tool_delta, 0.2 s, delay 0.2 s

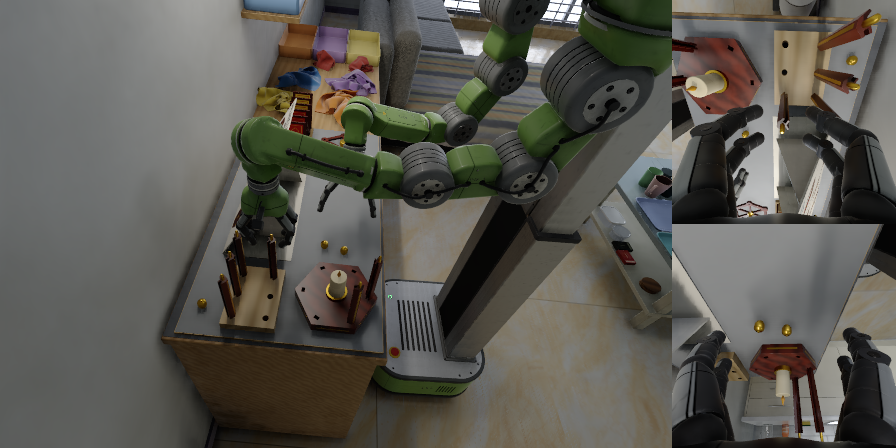R 90 719 720, -3 90 -43, 100 0 -7, 126, tips 19 -74 147, 18 74 147, -18 74 147, -18 -74 147. L -99 627 528, 1 100 0, -100 1 6, 47, tips 18 32 147, 18 -31 146, -18 -31 146, -18 31 147. Base. Camera 1645, 6 74 67, 100 -8 0

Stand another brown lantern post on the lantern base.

R500500500i500500500m500500500r500499500 L501500544499500500499t500500500i500500500m500500500r500500500 B500500500
